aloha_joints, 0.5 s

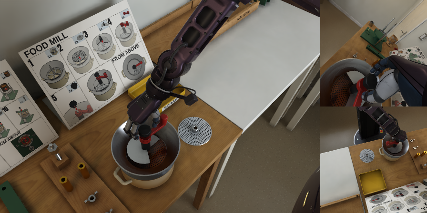R joints 95 25 -144 95 -26 4 113, 465 -43 208, -1 0 -100, 29 96 0, 46, tips 12 10 105, 20 68 105, 5 69 106, -8 34 56, -18 33 50. Torso joints 916. Base. Camera 189 223 804, 39 -47 -79, -77 -64 0
[1.662, 0.432, -2.505, 1.656, -0.461, 0.076, 1.974, 0.57, 0.012, 0.010, 0.105, 0.020, 0.068, 0.105, 0.005, 0.069, 0.106, -0.008, 0.034, 0.056, -0.018, 0.033, 0.050, 0.916, 0.000, 0.000, 0.000]

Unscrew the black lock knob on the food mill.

[1.659, 0.442, -2.490, 1.834, 0.194, -0.396, 1.695, 0.57, 0.012, 0.010, 0.104, 0.020, 0.068, 0.105, 0.005, 0.069, 0.105, -0.008, 0.034, 0.055, -0.018, 0.033, 0.050, 0.915, 0.000, 0.000, 0.000]
